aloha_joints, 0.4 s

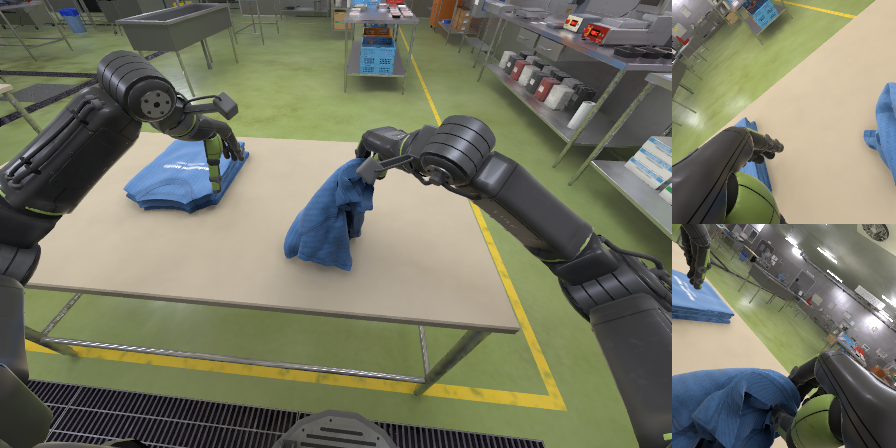R joints 68 27 -52 113 -141 77 -140, 536 -10 1038, 35 19 -92, 80 45 39, 4, tips 17 44 120, 22 64 126, 4 63 126, -12 57 122, -28 59 109. L joints 74 53 -48 104 61 -92 39, 536 283 1025, 0 0 -100, -100 0 0, 96, tips 15 12 123, 21 -106 124, 4 -106 125, -13 -107 122, -28 -104 102. Torso joints 364. Base. Head 6 46. Camera 103 9 1334, 69 7 -72, 10 -100 0
[1.284, 0.933, -0.843, 1.808, 1.063, -1.598, 0.672, 1.00, 0.015, 0.012, 0.123, 0.021, -0.106, 0.124, 0.004, -0.106, 0.125, -0.013, -0.107, 0.122, -0.028, -0.104, 0.102, 1.187, 0.463, -0.915, 1.974, -2.468, 1.343, -2.436, 0.04, 0.017, 0.044, 0.120, 0.022, 0.064, 0.126, 0.004, 0.063, 0.126, -0.012, 0.057, 0.122, -0.028, 0.059, 0.109, 0.364, 0.000, 0.000, 0.000, 0.100, 0.798]

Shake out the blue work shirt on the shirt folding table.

[1.284, 0.933, -0.843, 1.808, 1.064, -1.599, 0.672, 1.00, 0.015, 0.012, 0.123, 0.021, -0.106, 0.124, 0.004, -0.106, 0.125, -0.013, -0.107, 0.122, -0.028, -0.104, 0.102, 1.319, 0.406, -0.839, 1.903, -2.497, 1.333, -2.444, 0.00, 0.019, 0.064, 0.111, 0.020, 0.044, 0.119, 0.005, 0.054, 0.122, -0.012, 0.057, 0.122, -0.028, 0.058, 0.109, 0.364, 0.000, 0.000, 0.000, 0.101, 0.800]
